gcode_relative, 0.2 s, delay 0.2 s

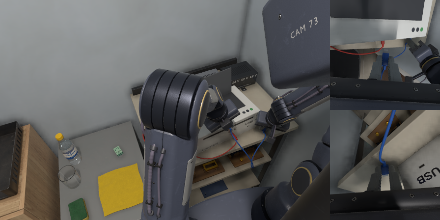R 397 -311 31, 36 -13 -92, 56 83 10, 15. L 372 -120 159, 13 -46 -88, 5 -88 47, 12. Base. Camera -79 183 825, 67 -12 -74, -27 -96 -9

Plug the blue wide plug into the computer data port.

T1 G91 G1 X1.4 Y-5.0 Z0.9 A-0.2 B0.0 C0.2 S0.0
T2 G91 G1 X0.0 Y0.0 Z0.0 A0.0 B0.0 C0.0 S0.2
